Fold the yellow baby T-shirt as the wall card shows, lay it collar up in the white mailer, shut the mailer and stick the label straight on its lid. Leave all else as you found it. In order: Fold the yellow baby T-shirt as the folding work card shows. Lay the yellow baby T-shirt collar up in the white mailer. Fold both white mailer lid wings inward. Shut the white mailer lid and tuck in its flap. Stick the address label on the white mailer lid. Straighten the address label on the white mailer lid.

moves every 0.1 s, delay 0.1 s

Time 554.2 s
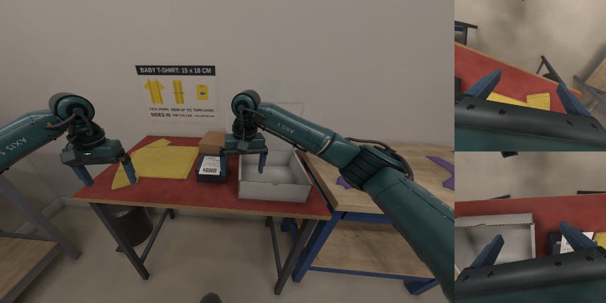C531 R515579351499600500400499492110e578547317 L417575338500600499400499492110e382547275 E495532

hold
E502510
E507535
E513565
E517586
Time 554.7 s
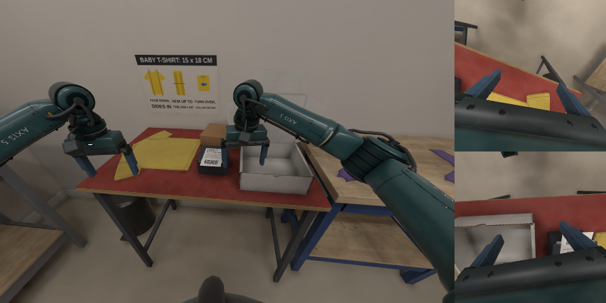C536 R517578352499600500400499494110e579546317 L419574340500600499400499494110e383546278 E496536

E517587
E513565
hold
hold
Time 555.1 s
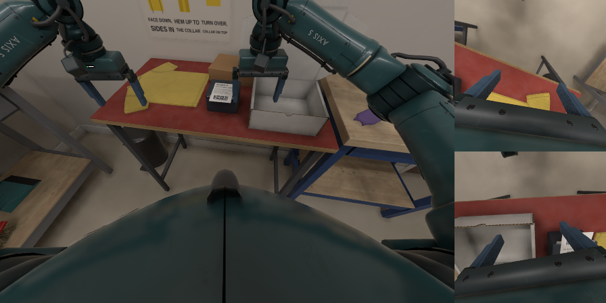C555 R525572355499600500400499501110e585540316 L426569350499600499400500501110e386540290 E500556

hold
hold
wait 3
B501501500
B503504499
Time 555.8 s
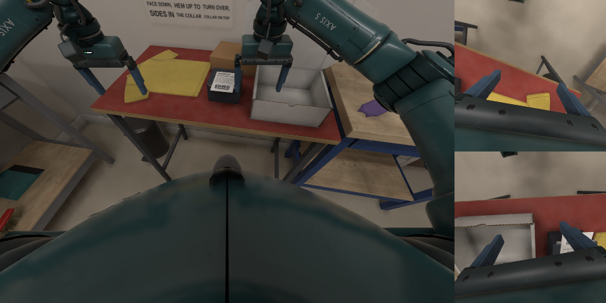C557 R526572355499600500400499501110e585540316 L427568351499600499400500501110e387540292 E500557

B506508497
B509512496
B512516495
B515520494
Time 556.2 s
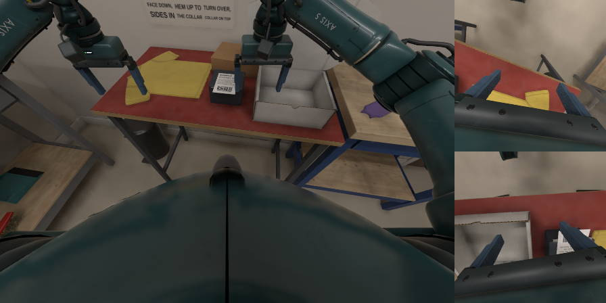C557 R526572355499600500400499501110e586540316 L427568351499600499400499501110e387540291 E500557

B517523493
B519525492
B522528491
B524531490
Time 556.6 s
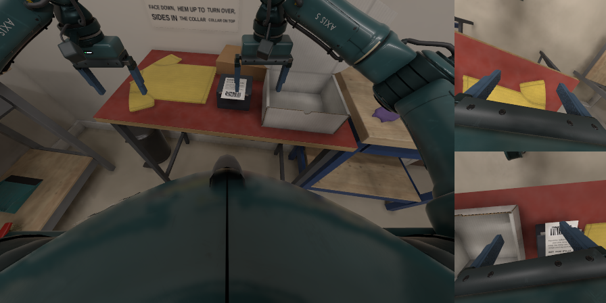C557 R526572355499600500400499501110e586540315 L427568351499600499400499501110e388540290 E500557

B525533489
B526535489
B527536489
B528537488
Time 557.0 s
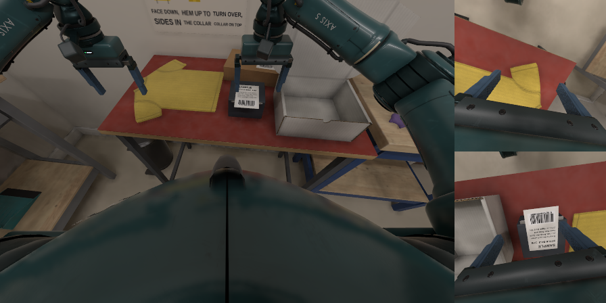C557 R526572355499600500400499501110e587540315 L427568351499600499400499501110e389540290 E500557

B529537488
B529537488
B528537488
B528536489
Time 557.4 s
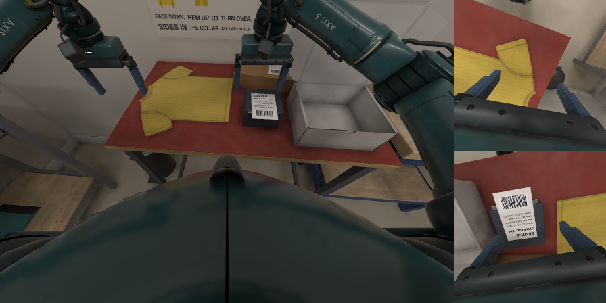C557 R526572355499600500400499501110e585540316 L427568351499600499400499501110e387540292 E500557

B527535489
B525533489
B524532490
B522529491
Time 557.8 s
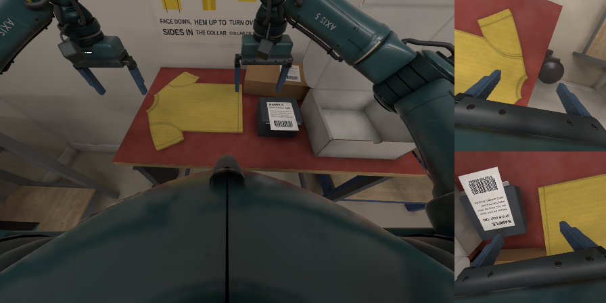C557 R526572355499600500400499501110e587540315 L427568351500600499400500501110e388540290 E500557

B520526492
B518523492
B515520493
B512517495
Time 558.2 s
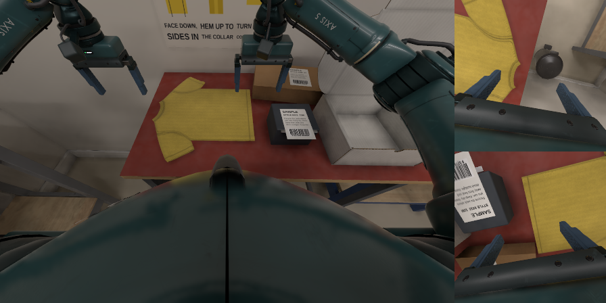C557 R526572355499600500400499501110e586540316 L427568351500600499400500501110e388540290 E500557

B510513496
B507509497
B504505498
hold
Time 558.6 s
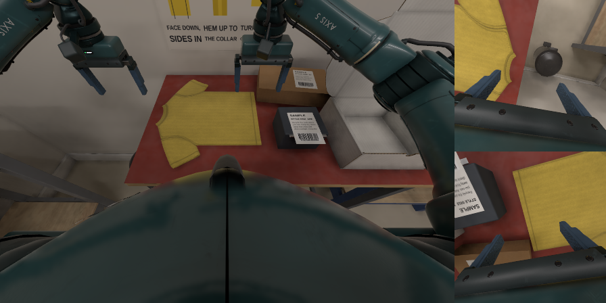C557 R526572355500600500400500501110e585540316 L427568351500600499400500501110e387540292 E500557

hold
hold
hold
hold
E505486
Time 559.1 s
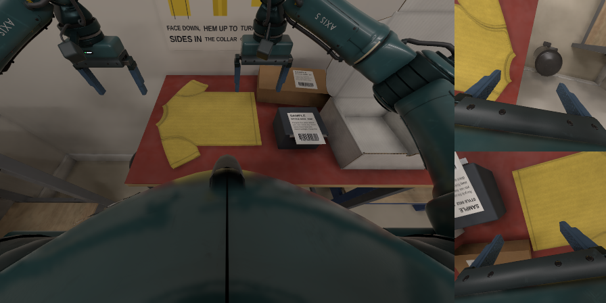C557 R526572355499600500400499501110e585540316 L427568351499600499400500501110e387540292 E500557

E514461
E523436
E526427
E521440
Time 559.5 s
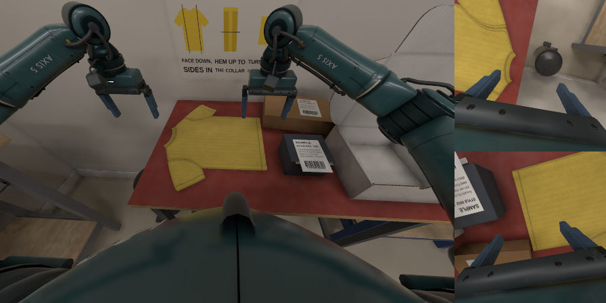C550 R531574352499600500400499506110e589542310 L433570352499600499400499506110e390542295 E503550

hold
hold
hold
hold
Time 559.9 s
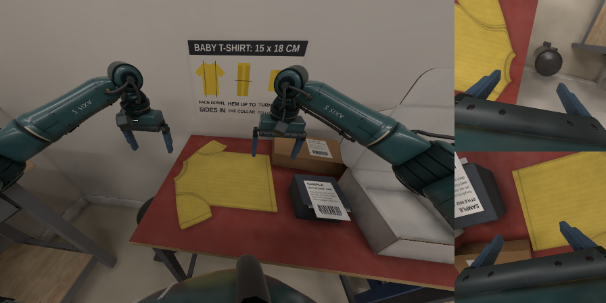C538 R540577347499600500401499513110e594545301 L441573354499600499401500513110e394545301 E507538

hold
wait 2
R498500494503500500494e506496497 L506500490501498500495e496497497
R496500487505500499486e512490494 L512500480502496500487e490491492
R495500483507500499500e514489493 L514501473503495500500e489490490
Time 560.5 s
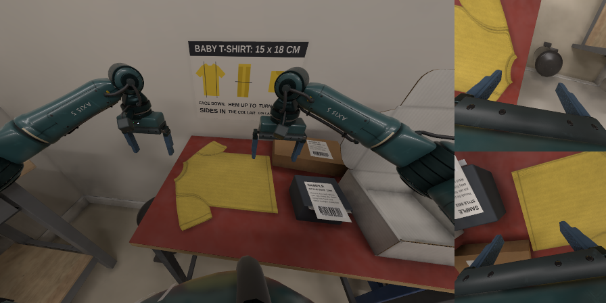C538 R539577346500600502401499513110e595545301 L443574353499600499401500512107e394545300 E507538

R494501482508500499485e513489493 L516502471504494500490e492492492
R493502481509500499500e513488493 L519503470504493500500e495496495
R493503480509500499488e512489493 L520503469504492500489
R494505480510500499500e510495494 L521504469505492501500
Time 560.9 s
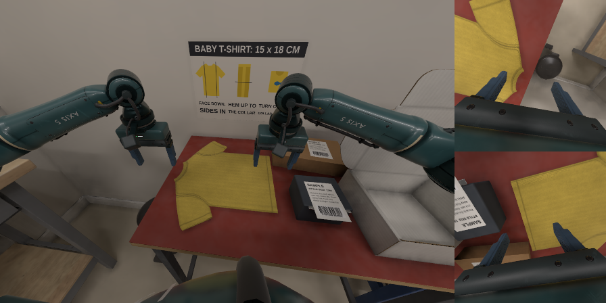C537 R536578337502599516401499513082e601539298 L451574339499600506400498501084e390541297 E507538

R494506480511500499485e508498495 L522506470505492501488
R495507481511500499500 L522508470505491500500
R495507484512500499484 L521509471505491500487
R496508487512500499500 L520509476505491500500e511494511
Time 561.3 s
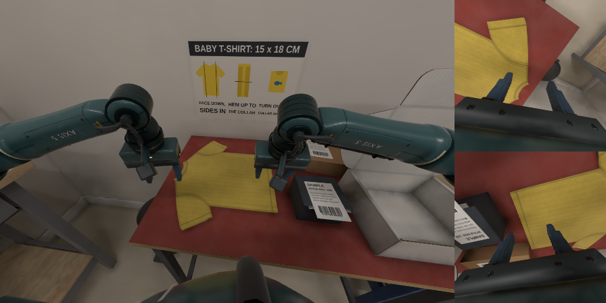C538 R534580329503594533401499513059e604538296 L460577325496599514401498488063e392541298 E507538

R497510488512500498489 L519510480505491500487e514491514
R498511490510500499500 L518510483505491500500e517496516
R498512492507500499500 L517511485504491500495e520498516
R499515494 L517513488503494500500e521495515
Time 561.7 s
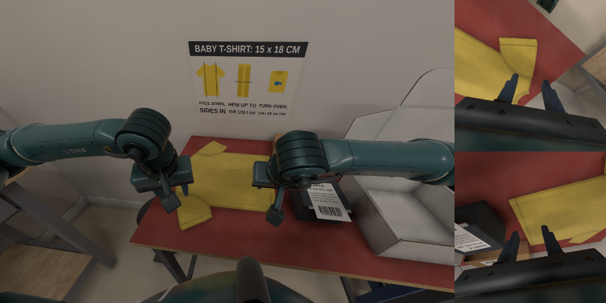C538 R533584325505588548401498513043e604540296 L468581316493597522403499474043e398540304 E507538

R499519494501500500496 L515517490502497500500e518494512
R499521495 L513522492e515502510
R500521496 L511525494
R500519497 L509523496
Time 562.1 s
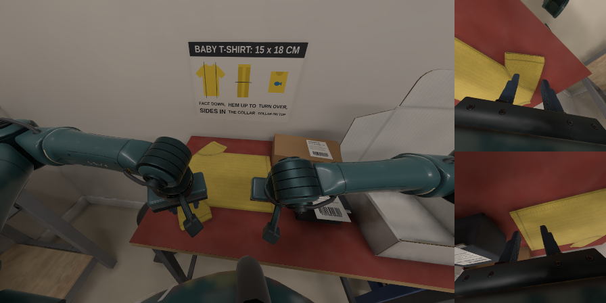C538 R532593322505586550401498513039e604544296 L474590312491597524405499470043e406539310 E507538

R500516498 L507519498500500500503
R499509499 L504511499
R499503500500500500503 L501503500500500500495
L500500500
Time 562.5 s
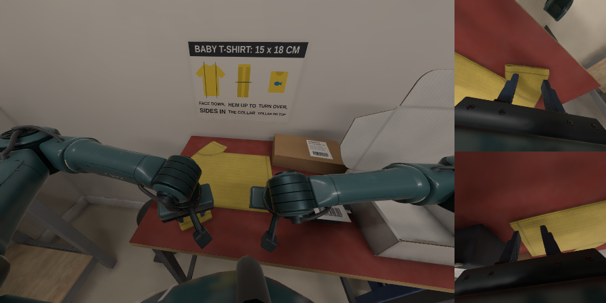C538 R532598321505586550401498513039e604548295 L477597311491597524405499470045e410544312 E507538

hold
R500499500500500500496
hold
R500500500
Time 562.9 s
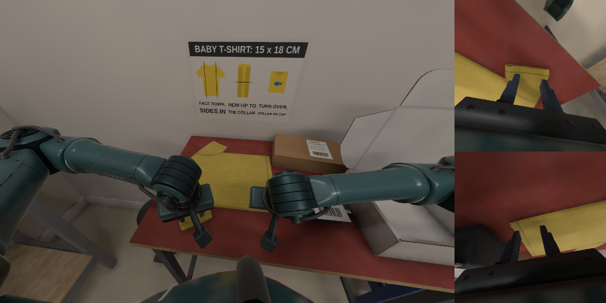C538 R532598322505586550401498513038e604548296 L477597311491597524405499470041e410544312 E507538

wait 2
R501503500 L500503501
R501506501 L499506501
R501508501 L499508500
R501508500 L499509499
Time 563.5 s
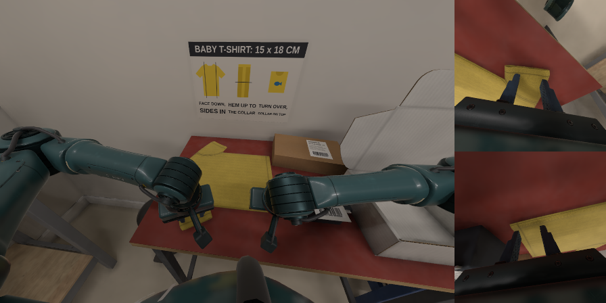C538 R532599322505586550401498513038e604548295 L477598311491597524405499470041e410544312 E507538

R500508499 L499509499
R500507499 L499507499
R500504499 L500504500
hold
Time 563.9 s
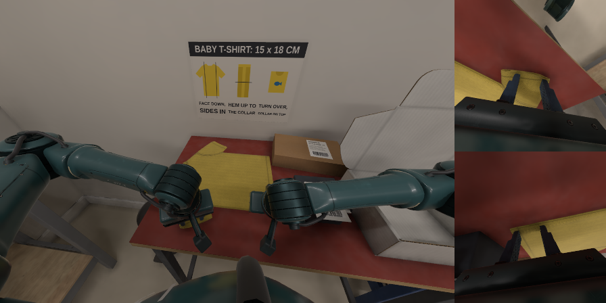C538 R533603321505586550401498513038e604550295 L476601311492597524405499470041e409546312 E507538

hold
hold
R499502500500500500494 L500502500499500500494
R498502501500500500490 L500502500499500500490
L500501500
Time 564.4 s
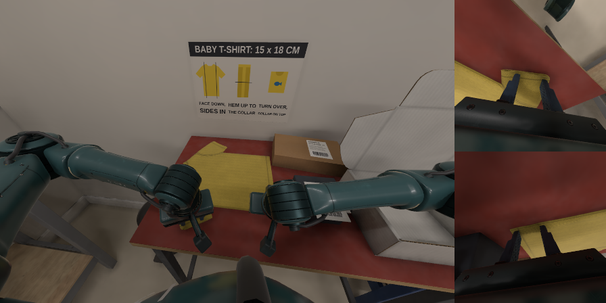C537 R533603321505586550401498513037e604551295 L476601311492597524405499470039e409547312 E507538

R500502501499500500494 L500501500500500500493
R500502501
R499502501500500500495 L500501500500500500496
hold
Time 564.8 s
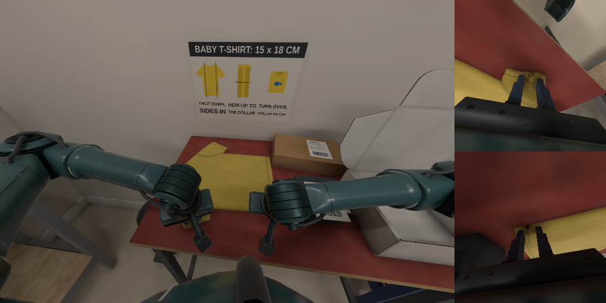C537 R532603322505586550401498513023e603550295 L477601311492597524405499470024e409547312 E507538

R499502501
R499502501499500500496 L500501500499501500494
hold
R499501500 L500501500500500501500
